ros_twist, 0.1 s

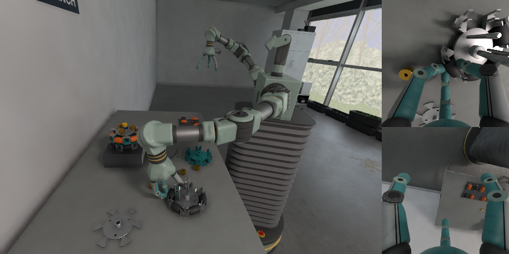R 450 -370 365, 0 0 -100, 0 100 0, 142, tips 0 -82 147, 71 41 147, -71 41 147. L 439 629 25, -19 -7 -98, -98 -7 19, 16, tips 0 33 146, 7 -4 146, -7 -4 145. Base. Camera 286 1110 513, 16 -90 -41, -98 -20 7

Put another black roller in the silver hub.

right_twist: {linear: {x: 0.000, y: 0.000, z: 0.000}, angular: {x: 0.00, y: 0.00, z: 0.00}}
right_gripper: {position: 0.142}
right_thumb: {thumb_x: 0.000, thumb_y: 0.000, thumb_z: 0.000}
right_index: {index_x: 0.000, index_y: 0.000, index_z: 0.000}
right_middle: {middle_x: 0.000, middle_y: 0.000, middle_z: 0.000}
left_twist: {linear: {x: 0.000, y: 0.000, z: 0.000}, angular: {x: 0.00, y: 0.00, z: 0.00}}
left_gripper: {position: 0.001}
left_thumb: {thumb_x: 0.000, thumb_y: 0.000, thumb_z: 0.000}
left_index: {index_x: 0.000, index_y: 0.000, index_z: 0.000}
left_middle: {middle_x: 0.000, middle_y: 0.000, middle_z: 0.000}
cmd_vel: {linear: {x: 0.000, y: 0.000}, angular: {z: 0.00}}
